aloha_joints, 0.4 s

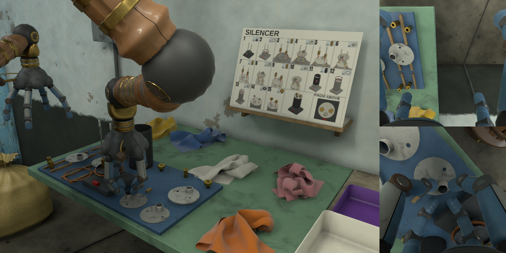R joints 50 47 -118 100 42 -77 -23, 496 -110 53, 0 0 -100, 1 100 0, 30, tips 0 -25 179, 25 0 179, 0 25 179, -25 0 179. L joints -12 2 31 112 -1 -113 -64, 510 379 172, 0 0 -100, -71 71 0, 195, tips 0 110 179, 110 0 179, 0 -110 179, -110 0 179. Torso joints 621. Base. Camera -64 -776 540, 74 58 -33, 61 -79 0
[-0.211, 0.028, 0.536, 1.948, -0.011, -1.970, -1.115, 1.00, 0.000, 0.110, 0.179, 0.110, 0.000, 0.179, 0.000, -0.110, 0.179, -0.110, 0.000, 0.179, 0.878, 0.826, -2.060, 1.739, 0.728, -1.342, -0.399, 0.15, 0.000, -0.025, 0.179, 0.025, 0.000, 0.179, 0.000, 0.025, 0.179, -0.025, 0.000, 0.179, 0.621, 0.000, 0.000, 0.000]

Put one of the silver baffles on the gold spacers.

[-0.211, 0.028, 0.536, 1.948, -0.011, -1.970, -1.115, 1.00, 0.000, 0.110, 0.179, 0.110, 0.000, 0.179, 0.000, -0.110, 0.179, -0.110, 0.000, 0.179, 0.868, 0.806, -2.069, 1.690, 0.712, -1.308, -0.411, 0.15, 0.000, -0.025, 0.178, 0.025, 0.000, 0.179, 0.000, 0.025, 0.179, -0.025, 0.000, 0.179, 0.621, 0.000, 0.000, 0.000]
